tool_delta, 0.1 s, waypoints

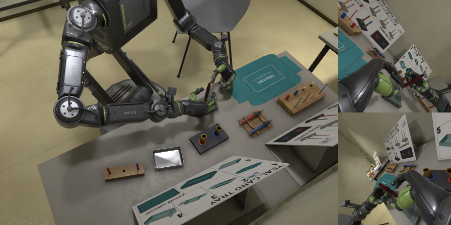R 170 787 601, 50 19 84, 85 7 -52, 36, tips 15 21 124, 24 72 125, 7 72 125, -10 42 64, -21 39 57. L 226 813 672, -59 0 -80, -80 0 59, 30, tips 15 -24 124, 24 -70 126, 6 -69 125, -10 -40 66, -21 -39 59. Base. Camera 1640, 2 84 54, 100 -3 0

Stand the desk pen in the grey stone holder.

R499499483496508498501t500500500i500500500m500500500r500498502l500500503 L500500500498500500501t500501500i500500500m500500500r500500500l500500500 B500500501
